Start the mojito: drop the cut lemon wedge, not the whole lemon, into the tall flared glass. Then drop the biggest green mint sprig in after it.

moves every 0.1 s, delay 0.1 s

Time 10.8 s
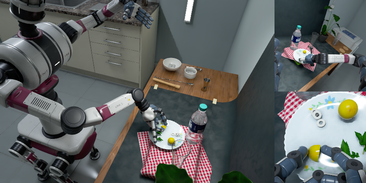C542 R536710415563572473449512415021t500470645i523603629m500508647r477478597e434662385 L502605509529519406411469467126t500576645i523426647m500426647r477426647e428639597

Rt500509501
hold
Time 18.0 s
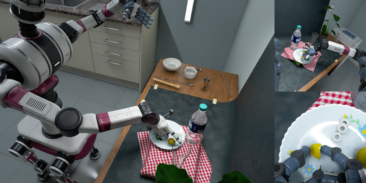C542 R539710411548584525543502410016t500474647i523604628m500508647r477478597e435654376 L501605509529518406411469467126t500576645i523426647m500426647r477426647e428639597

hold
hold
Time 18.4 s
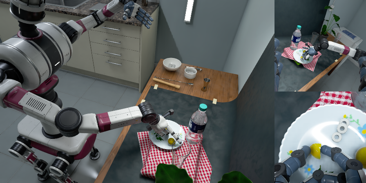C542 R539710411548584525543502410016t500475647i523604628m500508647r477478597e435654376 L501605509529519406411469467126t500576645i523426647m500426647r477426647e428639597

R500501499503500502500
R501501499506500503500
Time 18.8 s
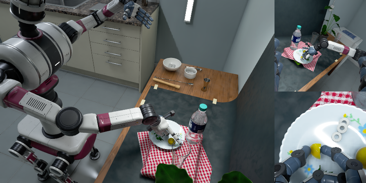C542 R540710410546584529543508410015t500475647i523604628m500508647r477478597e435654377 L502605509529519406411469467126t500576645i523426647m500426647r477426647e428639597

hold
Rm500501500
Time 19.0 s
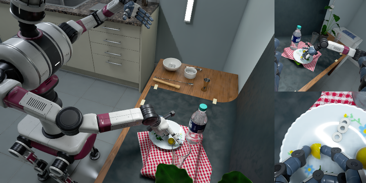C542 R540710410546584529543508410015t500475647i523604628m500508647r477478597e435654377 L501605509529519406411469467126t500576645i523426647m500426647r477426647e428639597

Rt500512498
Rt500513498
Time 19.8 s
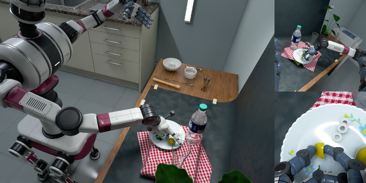C542 R539710410546584529543508410010t500484646i523604628m500512648r477478597e435654377 L501605509529519406411469467126t500576645i523426647m500426647r477426647e428639597

hold
Rm500491497
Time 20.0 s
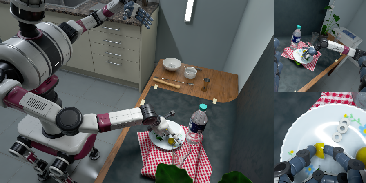C542 R540710410546584529543508410010t500484646i523604628m500512648r477478597e435654377 L501605509529519406411469467126t500576645i523426647m500426647r477426647e428639597

Rm500490496
hold
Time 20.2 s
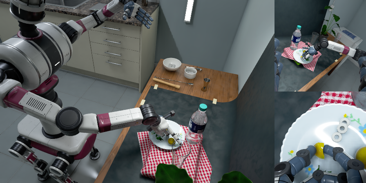C542 R540710410546584529543508410010t500484646i523604628m500511648r477478597e435654377 L501605509529519406411469467126t500576645i523426647m500426647r477426647e428639597

Rm500489495
R500500500
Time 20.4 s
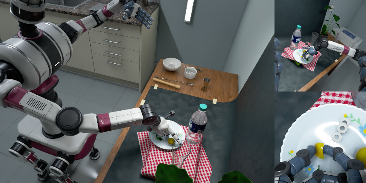C542 R540710410546584529543508410009t500484646i523604628m500511647r477478597e435654377 L501605509529519406411469467126t500576645i523426647m500426647r477426647e428639597

R500493500m500490496
R500484499500501498500m500495498
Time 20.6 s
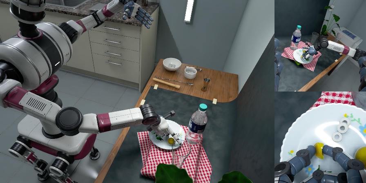C542 R539710410546584529543508410009t500484647i523604628m500510647r477478597e435654377 L501605509529519406411469467126t500576645i523426647m500426647r477426647e428639597

R500471498500502497500m500497499
R500463496501503497500m500498499e496489484
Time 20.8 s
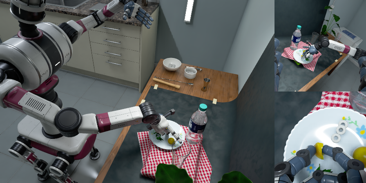C542 R539706410548583529542507409009t500484646i523604628m500510647r477478597e435653375 L502605509529518406411469467126t500576645i523426647m500426647r477426647e428639597

R501456493501503496500m500497499e496487484
R501456492500503496500m500496499e496485483
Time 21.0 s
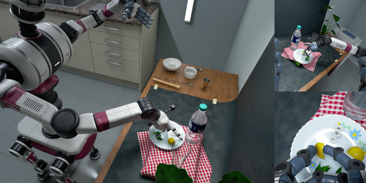C542 R540697409550582528540507409009t500486646i523604628m500512647r477478597e434650371 L501605509529518406411469467126t500576645i523426647m500426647r477426647e428639597

R501470494500502497500e498488489
R500490498
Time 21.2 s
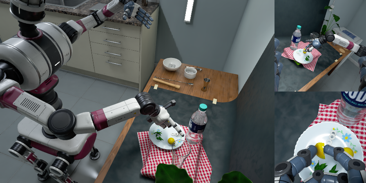C542 R540688407554580526538505408009t500486646i523604628m500513648r477478597e433647368 L501605509529518406411469467126t500576645i523426647m500426647r477426647e428639597

hold
hold
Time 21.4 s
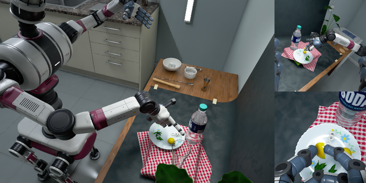C542 R540687407554580527538505408009t500486646i523604628m500513648r477478597e433646367 L502605509529518406411469467126t500576645i523426647m500426647r477426647e428639597

hold
R506486496500502499500
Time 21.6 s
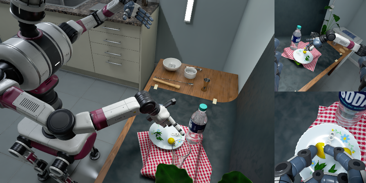C542 R540687407554580527538505408009t500486646i523604628m500513648r477478597e433646367 L502605509529519406411469467126t500576645i523426647m500426647r477426647e428639597

R513471491500505497500
R517460485500506496500
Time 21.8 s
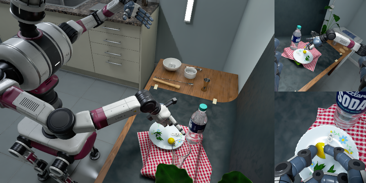C542 R542683406555579526536505407009t500486646i523604628m500513648r477478597e433645367 L502605509529519406411469467126t500576645i523426647m500426647r477426647e428639597

R517458480500506495500e505480504
R515458472500506495500e502482500
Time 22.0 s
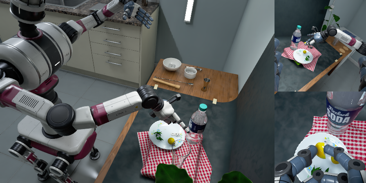C542 R545674402559577523532504405009t500486646i523604628m500513648r477478597e435640367 L501605509529518406411469467126t500576645i523426647m500426647r477426647e428639597

R511463465500507495500
R505473457500507495500
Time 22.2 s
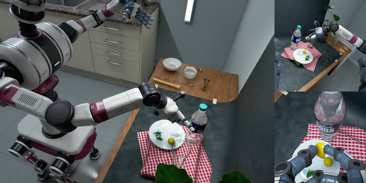C542 R548666396562575521528503404009t500487646i523604628m500513648r477478597e435636368 L502605509529518406411469467126t500576645i523426647m500426647r477426647e428639597

R499483452500507495500
R493493448499507494500e482505469
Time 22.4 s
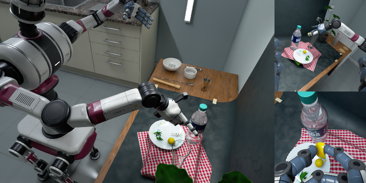C542 R549661386566573517523502403009t500487646i523604628m500513648r477478597e434633365 L502605509529518406411469467126t500576645i523426647m500426647r477426647e428639597

R489500449499506495500e479511468
R488505454500506496500e479511471
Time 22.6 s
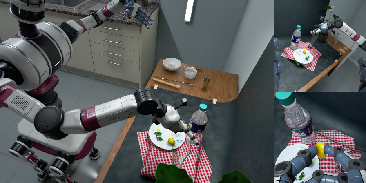C542 R547659375570570513518501402009t500487646i523604628m500513648r477478597e430633359 L502605509529518406411469467126t500576645i523426647m500426647r477426647e428639597

R490506460500505496500e481509477
R492508471500504497500
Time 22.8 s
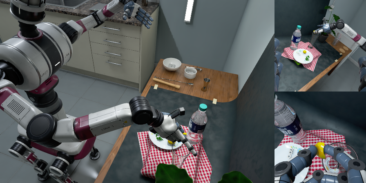C542 R545660366572568510514500401009t500487646i523604628m500513648r477478597e426636352 L502605509529519406411469467126t500576645i523426647m500426647r477426647e428639597

R495509482500503498500
R498507491
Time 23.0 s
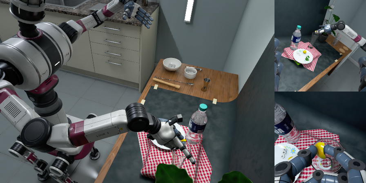C542 R543662360574567509511500401009t500487646i523604628m500513648r477478597e423637349 L501605509529518406411469467126t500576645i523426647m500426647r477426647e428639597

hold
hold
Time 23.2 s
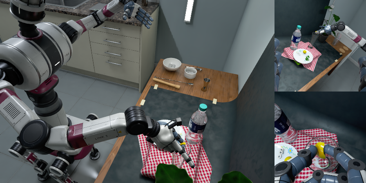C542 R543663359574566508511500401009t500487646i523604628m500513648r477478597e422638347 L502605509529519406411469467126t500576645i523426647m500426647r477426647e428639597

hold
hold
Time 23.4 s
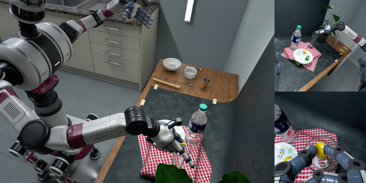C542 R543663359574566508511500401009t500487646i523604628m500513648r477478597e422638347 L501605509529518406411469467126t500576645i523426647m500426647r477426647e428639597

hold
R501501501
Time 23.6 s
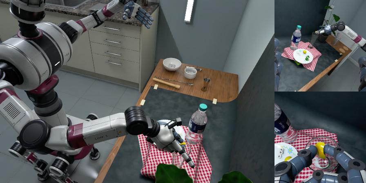C542 R543663359574566508511500401009t500487646i523604628m500513648r477478597e422638347 L502605509529519406411469467126t500576645i523426647m500426647r477426647e428639597

hold
hold
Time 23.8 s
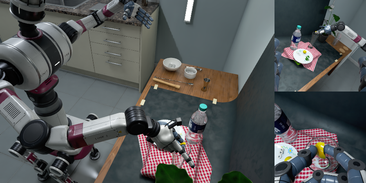C542 R543663359574566508511500401009t500487646i523604628m500513648r477478597e422638348 L501605509529519406411469467126t500576645i523426647m500426647r477426647e428639597

hold
Rm500505499
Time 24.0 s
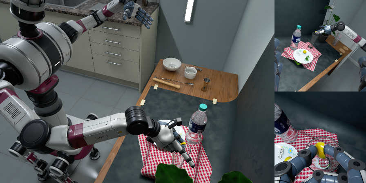C542 R543663359574566508511500401009t500487646i523604628m500513648r477478597e422638348 L502605509529519406411469467126t500576645i523426647m500426647r477426647e428639597

hold
Rm500505499
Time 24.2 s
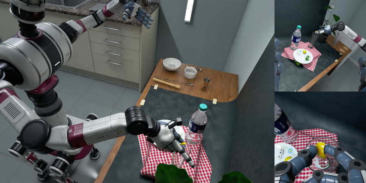C542 R543663359574566508511500401010t500488646i523604628m500515647r477478597e422638348 L502605509529519406411469467126t500576645i523426647m500426647r477426647e428639597

Rm500505499
Rm500506500
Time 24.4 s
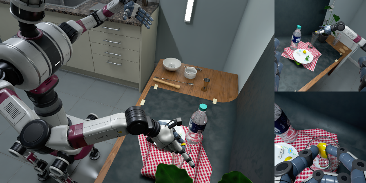C542 R543663359574566508511500401011t500489645i523604628m500518647r477478597e422638348 L502605509529519406411469467126t500576645i523426647m500426647r477426647e428639597

Rm500507500
Rm500508500
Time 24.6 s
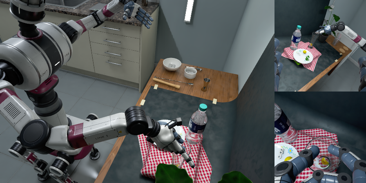C542 R543663359574566508511500401014t500490645i523604628m500521647r477478597e422638348 L502605509529519406411469467126t500576645i523426647m500426647r477426647e428639597

Rm500508500
Rm500508500
